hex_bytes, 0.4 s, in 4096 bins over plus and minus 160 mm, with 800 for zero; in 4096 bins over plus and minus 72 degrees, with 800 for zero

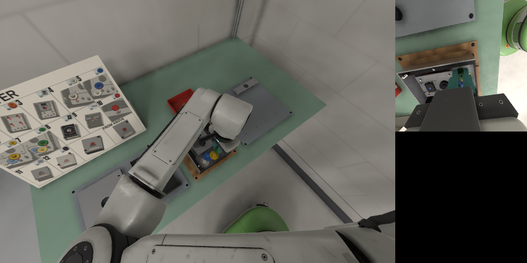R 80 503 178, 0 100 0, 56 0 -83, 13. Base. Head -34 64. Camera 543, 0 90 44, 100 0 0

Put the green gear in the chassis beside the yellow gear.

7FF7FE816800800800E96800800800800800
